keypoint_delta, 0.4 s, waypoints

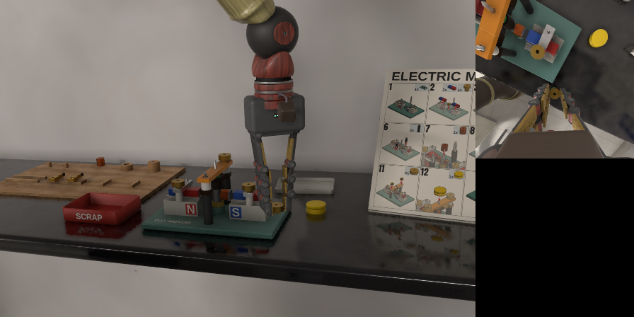R 52 296 836, -1 100 0, 98 1 22, 23. Camera 376, -1 26 97, 100 5 0

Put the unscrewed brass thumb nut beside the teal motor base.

R530545484508500521498499479
